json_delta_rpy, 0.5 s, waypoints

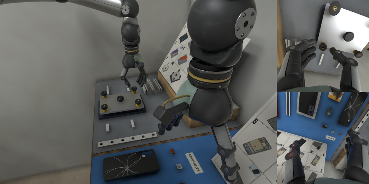R 398 -220 194, 0 0 -100, 0 100 0, 126, tips 0 -75 145, 23 74 147, 0 74 147, -23 74 147. L 542 231 96, 0 0 -100, -97 23 0, 38, tips 0 28 145, 23 -27 147, 0 -27 147, -23 -27 147. Base. Camera 188 -349 464, 46 71 -53, 82 -57 -5

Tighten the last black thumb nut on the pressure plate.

{"right": {"position": {"x": -0.4, "y": 0.5, "z": -0.4}, "rotation": {"roll": 0.0, "pitch": 0.1, "yaw": 0.0}, "thumb": {"thumb_x": 0.0, "thumb_y": 0.1, "thumb_z": 0.0}, "index": {"index_x": 0.0, "index_y": -0.1, "index_z": 0.0}, "middle": {"middle_x": 0.0, "middle_y": -0.1, "middle_z": 0.0}, "ring": {"ring_x": 0.0, "ring_y": -0.1, "ring_z": 0.0}}, "left": {"position": {"x": 2.0, "y": 5.8, "z": -5.4}, "rotation": {"roll": 0.4, "pitch": -0.1, "yaw": 15.5}, "grip": 0.31, "thumb": {"thumb_x": 0.0, "thumb_y": 0.6, "thumb_z": -0.1}, "index": {"index_x": 0.0, "index_y": -0.3, "index_z": 0.1}, "middle": {"middle_x": 0.0, "middle_y": -0.1, "middle_z": -0.1}, "ring": {"ring_x": 0.0, "ring_y": 0.5, "ring_z": -0.1}}}
